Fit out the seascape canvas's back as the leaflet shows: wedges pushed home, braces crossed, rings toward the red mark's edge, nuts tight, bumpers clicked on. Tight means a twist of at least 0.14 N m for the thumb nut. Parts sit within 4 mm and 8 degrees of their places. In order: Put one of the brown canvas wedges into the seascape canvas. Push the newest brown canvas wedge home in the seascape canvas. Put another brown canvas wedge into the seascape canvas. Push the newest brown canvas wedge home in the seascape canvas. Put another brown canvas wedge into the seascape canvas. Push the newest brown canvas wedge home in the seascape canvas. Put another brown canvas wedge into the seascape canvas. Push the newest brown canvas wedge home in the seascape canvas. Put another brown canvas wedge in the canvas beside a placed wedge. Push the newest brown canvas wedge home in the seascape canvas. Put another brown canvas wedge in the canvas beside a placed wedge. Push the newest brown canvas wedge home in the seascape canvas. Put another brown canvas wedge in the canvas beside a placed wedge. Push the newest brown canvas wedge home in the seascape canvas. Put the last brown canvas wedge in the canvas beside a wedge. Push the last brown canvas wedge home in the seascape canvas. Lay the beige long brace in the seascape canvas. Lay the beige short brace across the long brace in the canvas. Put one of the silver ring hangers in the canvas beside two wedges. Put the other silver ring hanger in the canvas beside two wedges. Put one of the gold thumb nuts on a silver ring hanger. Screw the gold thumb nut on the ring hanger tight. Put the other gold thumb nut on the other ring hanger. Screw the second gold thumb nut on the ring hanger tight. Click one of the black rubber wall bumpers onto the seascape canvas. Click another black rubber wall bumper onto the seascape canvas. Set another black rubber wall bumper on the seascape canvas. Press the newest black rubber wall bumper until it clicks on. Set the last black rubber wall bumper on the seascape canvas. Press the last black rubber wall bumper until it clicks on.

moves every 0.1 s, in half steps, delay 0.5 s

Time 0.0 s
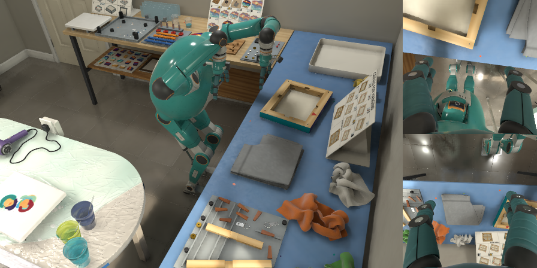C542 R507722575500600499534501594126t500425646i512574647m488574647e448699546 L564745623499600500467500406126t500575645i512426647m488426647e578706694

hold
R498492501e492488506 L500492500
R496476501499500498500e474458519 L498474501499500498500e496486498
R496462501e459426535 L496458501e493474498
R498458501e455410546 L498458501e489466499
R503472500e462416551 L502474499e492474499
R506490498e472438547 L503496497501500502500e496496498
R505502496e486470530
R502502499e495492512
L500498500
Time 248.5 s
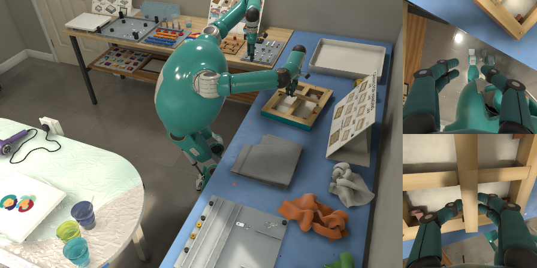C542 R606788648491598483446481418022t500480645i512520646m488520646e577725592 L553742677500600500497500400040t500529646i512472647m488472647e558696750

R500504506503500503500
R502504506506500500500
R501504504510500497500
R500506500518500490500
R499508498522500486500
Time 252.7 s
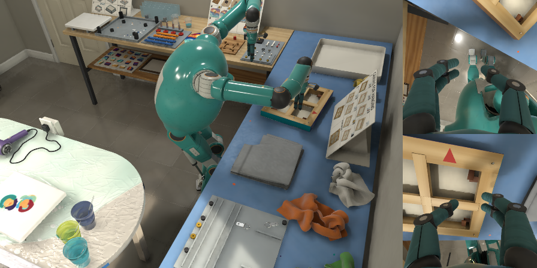C542 R608778609501600499464500407042t500470645i512529647m488529647e568721549 L553742677500600500497500400040t500529646i512472647m488472647e558696750

R505484395500484500500e452486457
R504484394500484500500
R502490401500486503500
R503488414500488500500
R503490432500490500500
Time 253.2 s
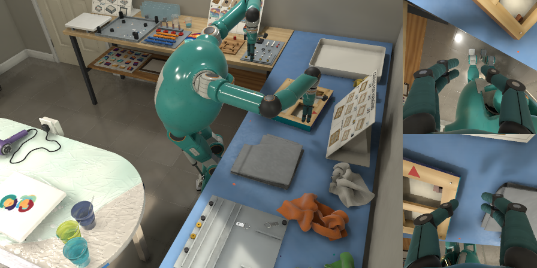C542 R610775579501600499480500402042t500470645i512529647m488529647e555718531 L553742677500600500497500400040t500529646i512472647m488472647e558696750

R502494453498492501500
R502496475
hold
hold
hold
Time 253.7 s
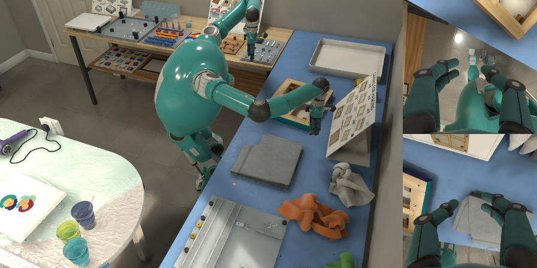C542 R611771553501600500493500400042t500470645i512529647m488529647e544715521 L553742677500600500497500400040t500529646i512472647m488472647e558696750

hold
B500499499
B499496492
B498489480
B496481466
R499502493502500499500 B495475454
B494471447
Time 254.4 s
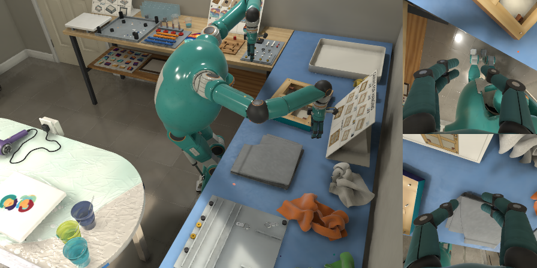C542 R611770548500600499495499400042t500470645i512529647m488529647e542715520 L553742677500600500497500400040t500529646i512472647m488472647e558696750

B494469444
B494470445
B494473450
B495478459
B497485471
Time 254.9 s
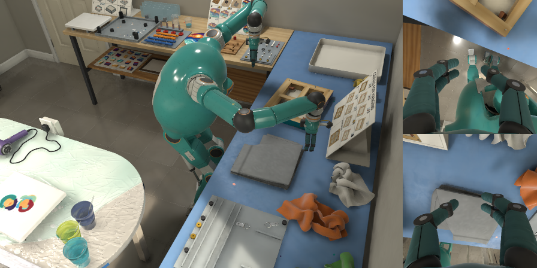C542 R597770524501600499484499401042t500470645i512529647m488529647e528715507 L554742659500600500485500401040t500529646i512472647m488472647e566696735

B498492485
hold
hold
hold
hold
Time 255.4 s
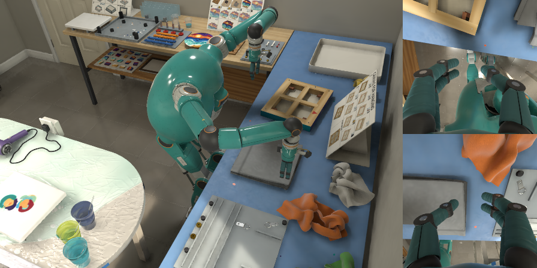C542 R568770489501600500466500406042t500470645i512529647m488529647e495715484 L551742629500600500467500406040t500529646i512472647m488472647e578696700

hold
R495502488500494500500t500505500i500494500m500495500
R491502477500486500500
R483506459500474500500t500505500i500494500m500495500
R476510441500464500500t500501500i500499500m500499500
